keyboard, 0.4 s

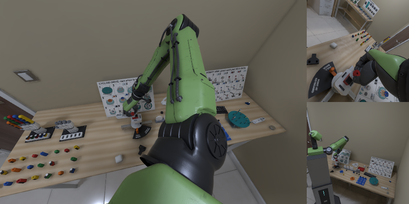R -137 565 376, 4 100 9, -91 7 -41, 17, tips 15 31 124, 23 63 125, 6 63 125, -10 40 60. Base. Head -58 50. Camera 758, 0 77 64, 100 0 0

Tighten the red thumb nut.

> f1 k9 e22 j3 x15 ring 0 1 -3
